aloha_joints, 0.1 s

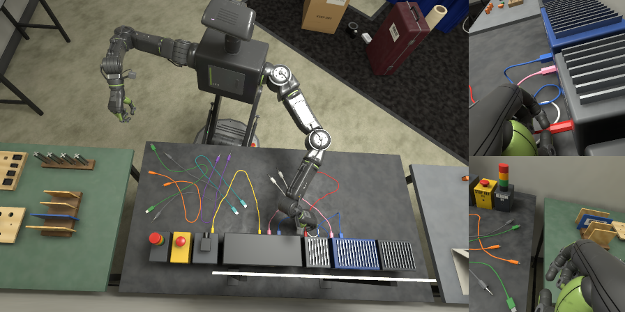R joints -46 74 66 129 91 -69 37, 359 -348 231, 4 38 -93, 100 -7 1, 4, tips 17 33 106, 18 61 108, 6 44 74, -10 40 66, -21 39 59. L joints 75 49 -89 62 46 -87 143, 572 527 41, 36 15 -92, 42 -91 2, 0, tips 15 -38 106, 19 -53 108, 7 -45 63, -10 -43 56, -22 -42 51. Torso joints 409. Base. Camera 841 204 1258, -40 -6 -92, -28 96 6
[1.307, 0.860, -1.560, 1.090, 0.797, -1.512, 2.495, 0.00, 0.015, -0.038, 0.106, 0.019, -0.053, 0.108, 0.007, -0.045, 0.063, -0.010, -0.043, 0.056, -0.022, -0.042, 0.051, -0.798, 1.293, 1.160, 2.250, 1.587, -1.209, 0.653, 0.04, 0.017, 0.033, 0.106, 0.018, 0.061, 0.108, 0.006, 0.044, 0.074, -0.010, 0.040, 0.066, -0.021, 0.039, 0.059, 0.409, 0.000, 0.000, 0.000]

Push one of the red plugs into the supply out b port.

[1.309, 0.850, -1.556, 1.075, 0.791, -1.502, 2.500, 0.00, 0.018, -0.045, 0.102, 0.020, -0.046, 0.104, 0.007, -0.045, 0.063, -0.010, -0.043, 0.056, -0.021, -0.041, 0.052, -0.799, 1.295, 1.158, 2.248, 1.586, -1.207, 0.653, 0.04, 0.017, 0.033, 0.106, 0.018, 0.061, 0.108, 0.006, 0.044, 0.074, -0.010, 0.040, 0.065, -0.021, 0.039, 0.059, 0.409, 0.000, 0.000, 0.001]
